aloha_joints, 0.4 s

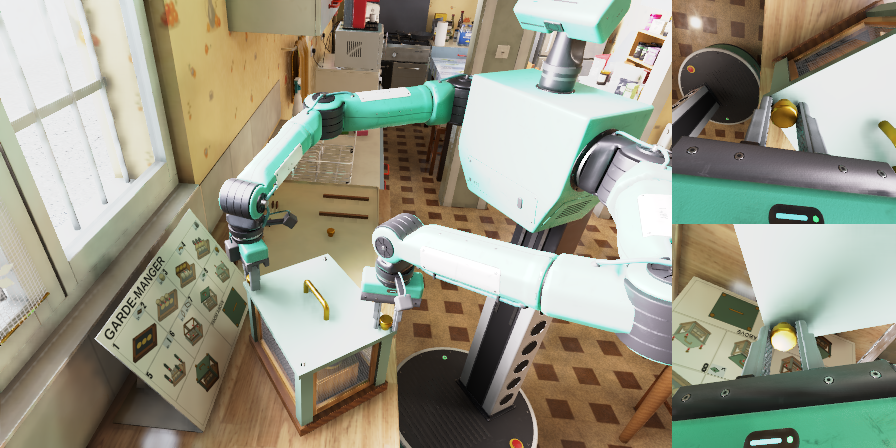R joints 88 12 -97 57 -88 83 41, 745 -69 215, -1 0 -100, -7 100 0, 26. L joints 95 39 -106 110 -92 76 -52, 536 154 213, 1 0 -100, 84 -54 1, 27. Torso joints 842. Base. Camera 896 623 837, -37 -74 -56, -90 43 4
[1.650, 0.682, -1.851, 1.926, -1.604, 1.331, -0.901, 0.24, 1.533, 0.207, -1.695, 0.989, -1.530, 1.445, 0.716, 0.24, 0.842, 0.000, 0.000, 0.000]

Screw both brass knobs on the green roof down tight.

[1.651, 0.682, -1.851, 1.928, -1.603, 1.333, -0.934, 0.00, 1.533, 0.207, -1.695, 0.989, -1.529, 1.446, 0.724, 0.00, 0.841, 0.000, 0.000, 0.000]
